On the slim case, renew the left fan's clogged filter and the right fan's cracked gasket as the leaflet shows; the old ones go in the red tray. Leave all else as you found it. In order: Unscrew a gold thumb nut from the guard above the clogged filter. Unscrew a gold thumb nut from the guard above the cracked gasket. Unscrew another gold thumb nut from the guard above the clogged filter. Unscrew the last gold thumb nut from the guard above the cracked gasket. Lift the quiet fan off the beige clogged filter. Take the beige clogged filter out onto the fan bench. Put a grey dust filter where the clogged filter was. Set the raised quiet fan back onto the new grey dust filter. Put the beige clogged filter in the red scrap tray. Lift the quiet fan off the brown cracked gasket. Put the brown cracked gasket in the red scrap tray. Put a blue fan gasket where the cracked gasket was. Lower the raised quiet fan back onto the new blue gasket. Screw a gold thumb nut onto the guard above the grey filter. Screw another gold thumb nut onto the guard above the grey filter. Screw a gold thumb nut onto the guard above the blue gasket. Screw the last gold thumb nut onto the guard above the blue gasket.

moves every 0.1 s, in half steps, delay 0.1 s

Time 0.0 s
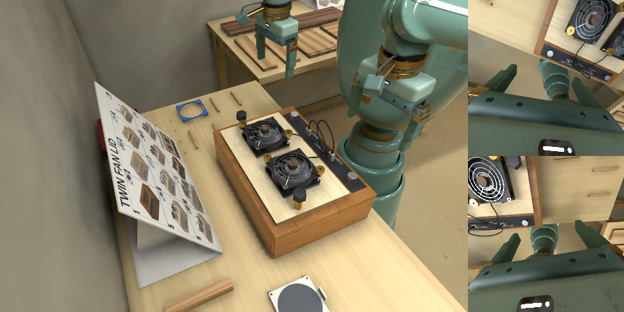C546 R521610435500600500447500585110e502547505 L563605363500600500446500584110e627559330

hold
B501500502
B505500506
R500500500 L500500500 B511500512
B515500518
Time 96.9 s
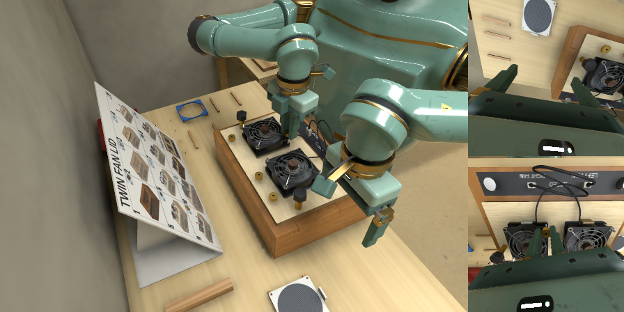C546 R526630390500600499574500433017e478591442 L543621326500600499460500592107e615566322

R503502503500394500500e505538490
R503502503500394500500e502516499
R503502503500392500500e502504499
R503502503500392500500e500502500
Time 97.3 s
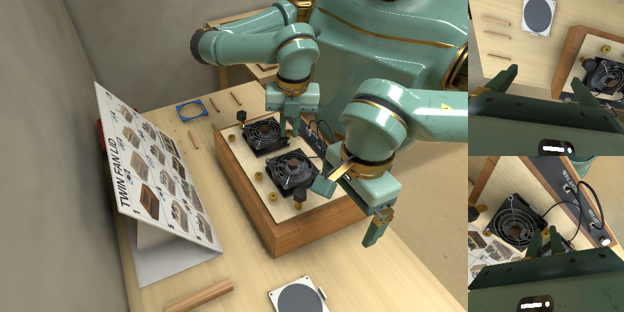C546 R526630390500600499600500507017e479596441 L543621326500600499460500592107e615566322

R503502503501394502500e498502501
R503502503501394502500e502502499
R503502503501400502500e500498500
R503502503500438500500
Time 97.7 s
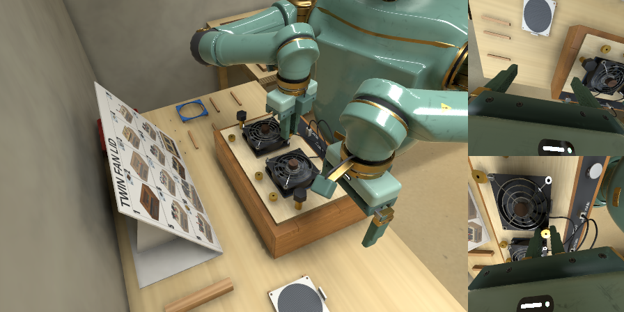C546 R526630390500600499565501576017e479596441 L543621326500600499460500592107e615566322

R503502503500478500500
hold
hold
R503502503500500500514
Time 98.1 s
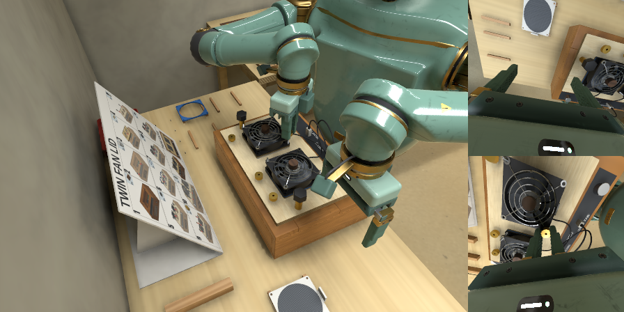C546 R526630390500600499557501582017e479596441 L543621326500600499460500592107e615566322

R503502503500500500511
hold
hold
R501498502500526500500
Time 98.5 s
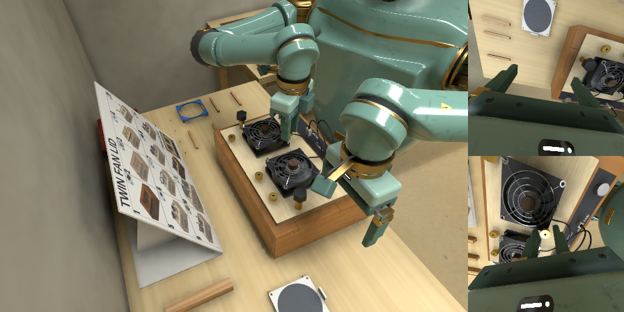C546 R527630391500600499557500582028e479596441 L543621326500600499460501592107e615566322

R501498502500570500500
R500498503500600500500
R498498501500610500500
R500500500500612500500
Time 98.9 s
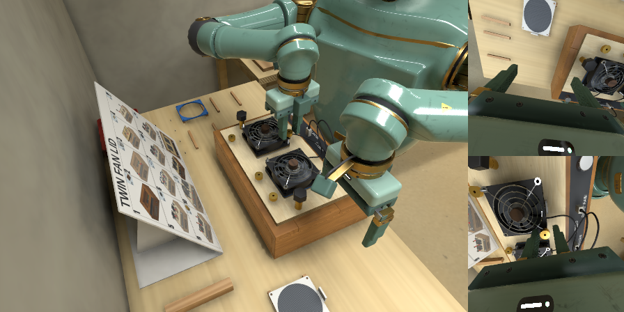C546 R526630391500600500596500529028e478587443 L543621326500600499460501592107e615566322

R501500502500610500500
R501500502499610498500
R501500502499610498500
R501500502500610500500
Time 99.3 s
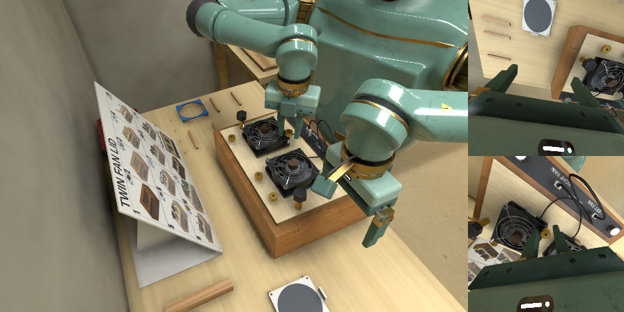C546 R526630391500600499585500447028e479576445 L543621326500600499460500592107e615566322

R501500502500610500500
R503500503500610500500
R503500503500610500500
R501500502499610498500
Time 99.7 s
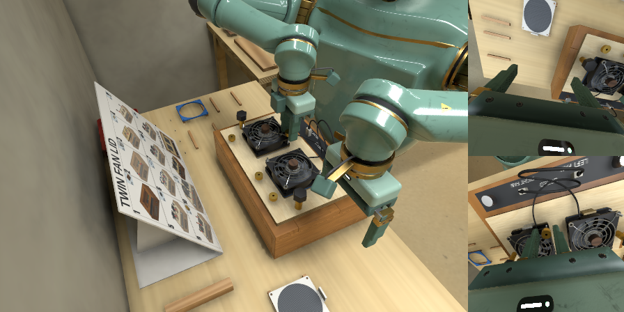C546 R526630391499600500517500401028e482565447 L543621326500600499460500592107e615566322

R501500502499610498500
R500498500500610500500
R501498502500610500500
R501498502500610500500
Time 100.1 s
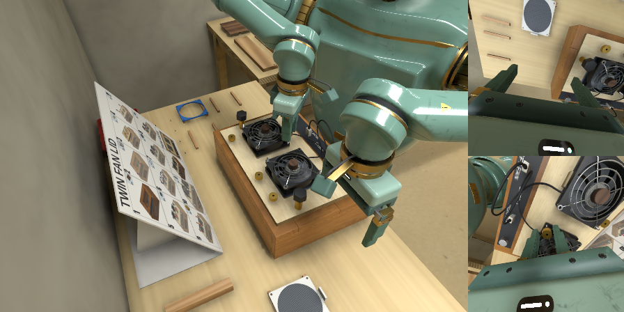C546 R527630391500600500438500422028e488555448 L543621326500600499460501592107e615566322

R501498502500610500500e538450504
R500498500500610500500
R500498506502612499500e530466503
R498498513502610499500e511486504
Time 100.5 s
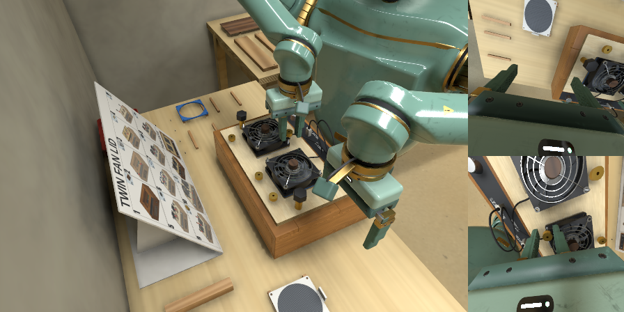C546 R527630388500600499400500494027e495545448 L543621325500600500460500592107e615566322

R496498517503612500500e503496503
R498498515503612500500e500498503
R500500503500612500500e497504500
R502500499500612500500e500500500
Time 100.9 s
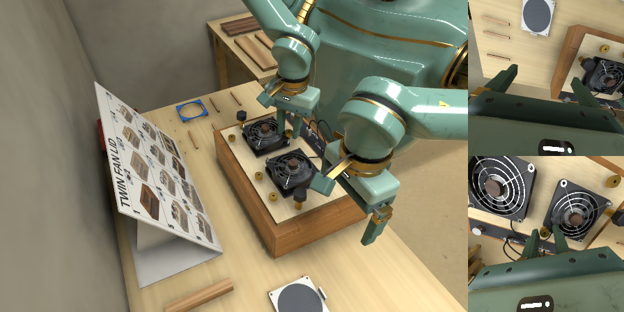C546 R526630391500600500430500571028e496545449 L542620327500600499461501592107e615566322

R500500500500610500500e502500499
R501500502500586500500e496504498
R501500502500540500500
R501500502500510500500
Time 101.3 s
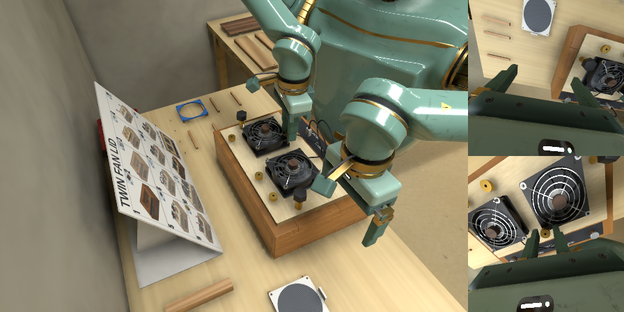C546 R526630391500600500483500598028e495545449 L543620326500600499460501592107e615566322

hold
hold
R500498500500498500472
hold
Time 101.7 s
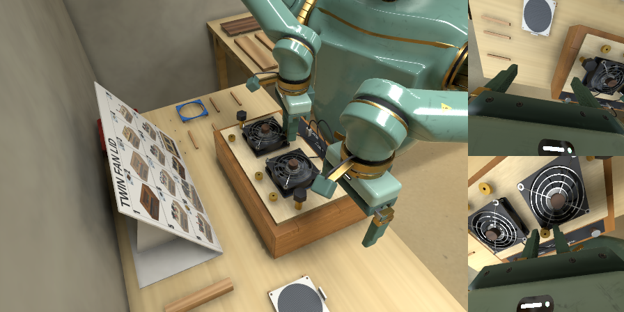C546 R526630391500600500483500599023e496545449 L543621326500600499460500592107e615566322

hold
hold
R500498503500474500500
R500500503500430500500
